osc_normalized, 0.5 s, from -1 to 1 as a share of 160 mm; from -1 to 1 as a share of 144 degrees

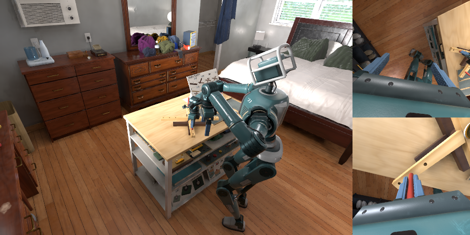R 465 34 117, 0 0 -100, -3 -100 0, 13. L 309 381 387, 0 0 -100, 39 -92 0, 110. Base. Camera 163 1202 978, 29 -78 -55, -93 -36 3

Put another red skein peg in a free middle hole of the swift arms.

[0.015, 0.005, -0.019, 0.000, 0.000, 0.000, 0.99, 0.000, 0.000, 0.000, 0.000, 0.000, 0.000, -1.00, 0.000, 0.000, 0.000]
